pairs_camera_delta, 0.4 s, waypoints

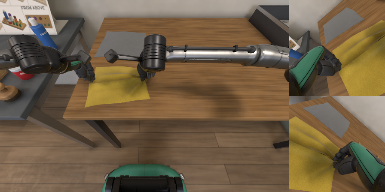R -8 -75 474, -7 54 84, -1 -84 54, 0, tips 15 41 122, 20 55 125, 4 56 124, -13 53 122, -28 55 110. L -216 -71 470, 7 54 84, -1 84 -54, 0, tips 15 -42 125, 21 -53 126, 4 -52 125, -13 -49 122, -27 -50 109. Base. Head 0 43. Camera 387, 0 -55 -83

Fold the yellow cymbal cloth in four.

R: position x=+1 y=-15 z=-23 rotation rx=-0.5 ry=+0.0 rz=+0.0 thumb thumb_x=+2 thumb_y=+16 thumb_z=-6 index index_x=+0 index_y=-11 index_z=-4 middle middle_x=+0 middle_y=-3 middle_z=-1 ring ring_x=+0 ring_y=-1 ring_z=+0 little little_x=+0 little_y=+0 little_z=+0 | L: position x=+0 y=-16 z=-21 rotation rx=-0.7 ry=+0.0 rz=-0.1 thumb thumb_x=+3 thumb_y=-21 thumb_z=-9 index index_x=-1 index_y=+14 index_z=-5 middle middle_x=+1 middle_y=+6 middle_z=-2 ring ring_x=+0 ring_y=-3 ring_z=+0 little little_x=+0 little_y=-2 little_z=-1 | base forward=+0 left=+0 turn_left=+0.0
